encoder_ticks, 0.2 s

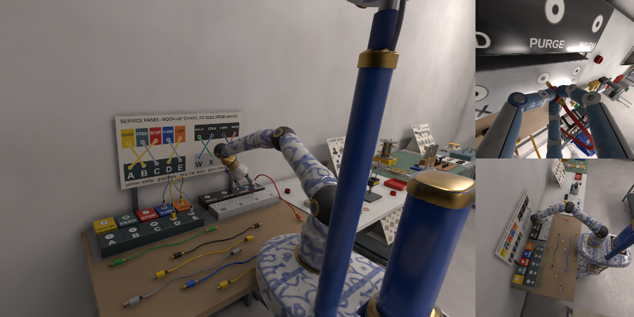R joints 24 65 44 66 106 -93 -42, 601 -170 96, -21 -60 -77, -29 -72 63, 7, tips 0 -7 144, 12 5 147, -13 7 146. Torso joints 577. Base. Camera -284 596 611, 76 -58 -30, -59 -81 6
2319,2793,2554,2798,3257,995,1573,7,0,-7,144,12,5,147,-13,7,146,577,0,0,2048

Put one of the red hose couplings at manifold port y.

2319,2794,2553,2797,3257,995,1572,0,1,-6,143,-7,2,137,5,2,136,577,0,0,2048
